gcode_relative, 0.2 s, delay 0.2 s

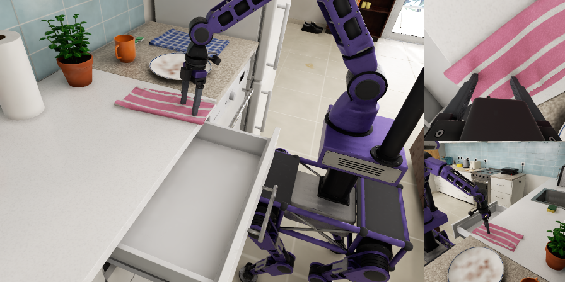R 530 195 925, 9 11 -99, 81 -59 1, 64. Camera 191 965 1462, 24 -74 -63, -93 -35 6

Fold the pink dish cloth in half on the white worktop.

G91 G1 X-4.3 Y3.7 Z-0.1 A0.0 B0.0 C-1.0 S64.1
